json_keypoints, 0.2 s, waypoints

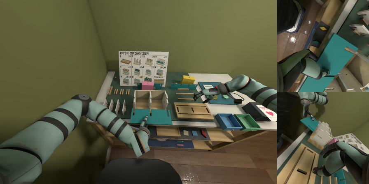R 490 -373 941, 0 15 -99, 26 95 14, 40, tips 12 12 104, 18 65 106, 3 66 105. L 382 -38 898, 96 -28 -5, 7 4 100, 1, tips 13 -30 104, 16 -43 105, 4 -45 104. Base. Camera 120 1 1412, 68 3 -74, 4 -100 0
{"right": {"points": [490.0, -390.7, 1060.0, 481.9, -402.0, 937.0, 497.8, -344.3, 945.5], "thumb": [12.5, 12.5, 104.5], "index": [18.0, 65.4, 105.5], "middle": [3.5, 65.7, 105.2]}, "left": {"points": [267.2, -4.1, 903.8, 383.0, -37.1, 908.0, 381.6, -38.0, 887.2], "thumb": [13.1, -30.4, 104.1], "index": [15.8, -43.3, 104.9], "middle": [4.4, -44.5, 104.3]}, "base": [0.0, 0.0, 0.000]}

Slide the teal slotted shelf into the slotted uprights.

{"right": {"points": [490.0, -389.8, 1055.1, 482.0, -401.1, 932.1, 497.9, -343.5, 940.6], "thumb": [13.0, 11.8, 104.4], "index": [18.8, 65.9, 105.6]}, "left": {"points": [268.3, -4.0, 899.5, 384.0, -37.0, 903.1, 382.6, -37.9, 883.1], "thumb": [16.2, -47.6, 97.0], "index": [16.4, -31.8, 99.6], "middle": [4.3, -39.3, 101.7]}}
